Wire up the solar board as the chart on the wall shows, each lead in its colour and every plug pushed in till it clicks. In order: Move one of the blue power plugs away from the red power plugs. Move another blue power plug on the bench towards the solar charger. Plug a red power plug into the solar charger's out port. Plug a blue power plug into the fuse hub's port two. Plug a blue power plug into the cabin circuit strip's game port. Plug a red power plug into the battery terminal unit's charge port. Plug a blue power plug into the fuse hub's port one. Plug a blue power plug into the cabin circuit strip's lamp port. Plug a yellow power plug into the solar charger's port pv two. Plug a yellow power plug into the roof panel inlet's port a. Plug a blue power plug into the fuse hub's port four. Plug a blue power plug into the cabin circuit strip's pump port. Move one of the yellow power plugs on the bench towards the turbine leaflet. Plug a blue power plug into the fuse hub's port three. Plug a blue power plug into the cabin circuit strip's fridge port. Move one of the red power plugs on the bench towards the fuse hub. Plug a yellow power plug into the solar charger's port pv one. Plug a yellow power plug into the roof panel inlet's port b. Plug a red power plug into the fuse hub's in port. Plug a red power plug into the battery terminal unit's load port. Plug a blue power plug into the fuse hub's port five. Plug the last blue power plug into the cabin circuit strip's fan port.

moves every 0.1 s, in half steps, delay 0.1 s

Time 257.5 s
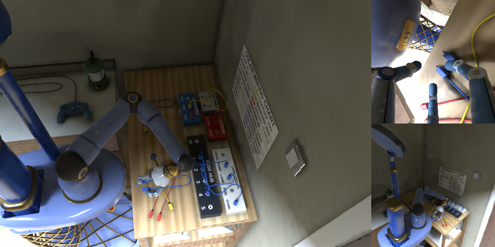C556 R470821383433574493574567508047t500469647i527516647m472516646e458750441

R501516502t500505500i495497500m504498500
R501518502t500504500i496498500m504498500
R501520502502498499500t500503499i496497498m503498499
R500518500t500507498i491495496m509495497
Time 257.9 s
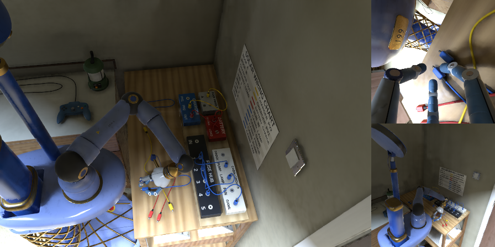C556 R471825383434575492574566509028t500478647i519511647m480511647e458752442

R500512500t500501500i498499500m501500500
R500506500t500503499i496498499m503498499
Rt500497501i504502502m498501502
Rm498501501
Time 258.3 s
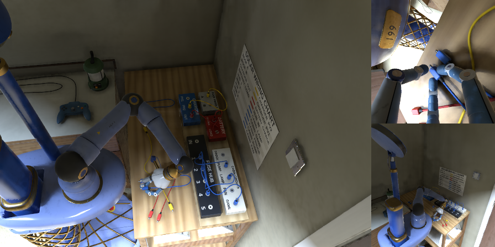C556 R471827383434575492574566510019t500482646i514508645m484509645e458752442

hold
hold
hold
R500504500t500504500i497498500m503498500
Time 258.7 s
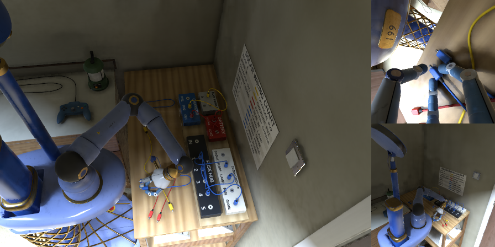C556 R471827383434575492574566510025t500479647i517510647m482510646e458752442

R500508500t500509500i496498500m508495500
Rt500505500i495498500m504498500
Rt500505500i495498500m505498500
Rt500502499i497499498m504498498
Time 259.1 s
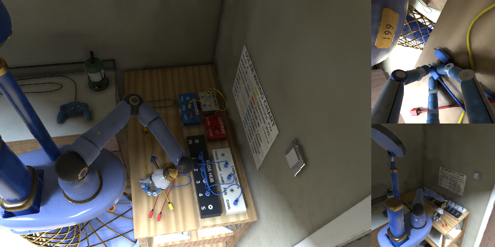C556 R471828383434575492575566510014t500486647i514508647m486507647e458753441

Rt500508496i489494494m512494494
R500492500t500514493i481490489m520489488
R500480500t500516492i477489486m523488485
R500470500t500513493
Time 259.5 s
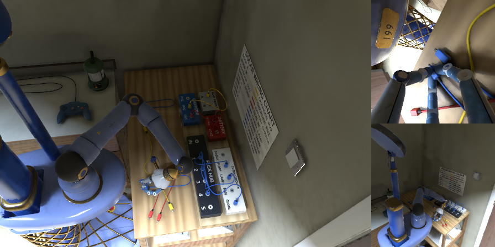C556 R471827383434575492574566510007t500492644i513505646m488505646e458753442

R500462497t500508495i480492487m521492487
R499458498t500504497i482493489m519494489e494482502
R500462500t500503498i483494490m518495490e494484502
R500476500i484495491m517496491e495494503
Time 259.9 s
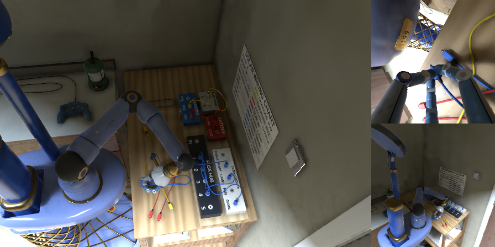C556 R471820383435575492575566510002t500497642i512503645m488501645e457748442

Ri484495492e500496500
Rt500503499i485495492m516496492
hold
Rt500505497i482494490m518495490
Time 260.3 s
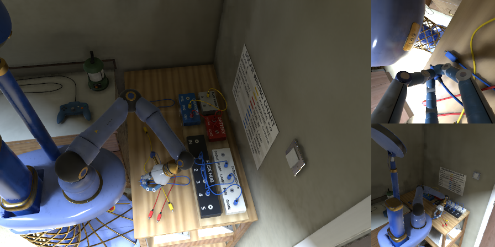C556 R471817383435575492575566510003t500496642i513503646m488501646e456747442

Rt500510494i477491485m524491484
Rt500510493i476490484m525491483
hold
Rt500509494i476490484m525491483
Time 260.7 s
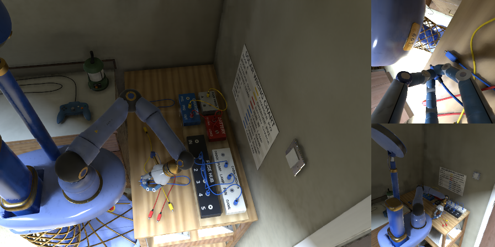C556 R471817383434575492574566510002t500498642i512503645m488501645e456747442

hold
hold
R516484501502500496500
R536468502507496490500
R556462502519490479500
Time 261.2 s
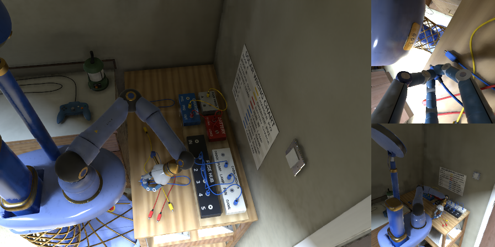C556 R472815383435576493575565510002t500498642i512503645m488501645e457746442

R568462503530484466500
R574468501536478457500e509432474
R573476502536476455500e506438474
R570482502534474451500e501440474
